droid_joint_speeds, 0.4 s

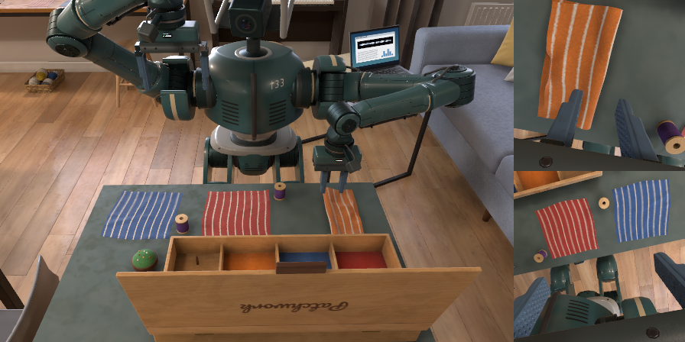R joints 144 38 -92 95 -41 115 -112, 312 -163 392, 0 0 -100, 0 -100 0, 110. L joints 119 59 -110 139 -77 83 -104, 297 202 87, 0 0 -100, 0 -100 0, 35. Torso joints 255. Base. Camera 1060 -9 746, -79 1 -62, 2 100 0

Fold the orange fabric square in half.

[0.00, 0.00, 0.00, 0.00, 0.00, 0.00, 0.00, 0.00, -0.21, -0.17, -0.17, 0.01, -0.36, -0.03, 0.16, 0.68, 0.000, 0.000, 0.000, 0.000]
